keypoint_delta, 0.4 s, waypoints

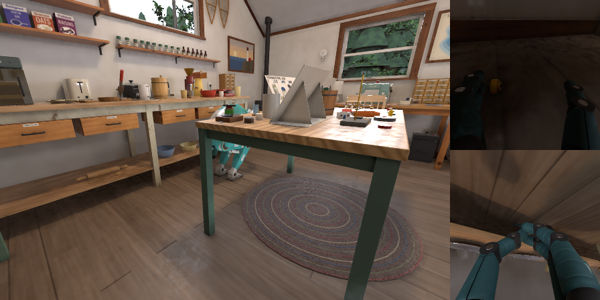R 125 689 2505, -60 78 17, -13 12 -98, 0, tips 0 -3 144, 12 3 145, -12 2 146. L -285 905 2633, -47 31 83, 87 2 49, 126, tips 0 75 146, 12 -74 147, -12 -74 147. Base. Camera 936, 0 29 96, 100 2 0

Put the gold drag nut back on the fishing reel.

Rt500510495i500493497m500492496 L507501506500506498499498500t500499500i500500500m500500500 B500500500
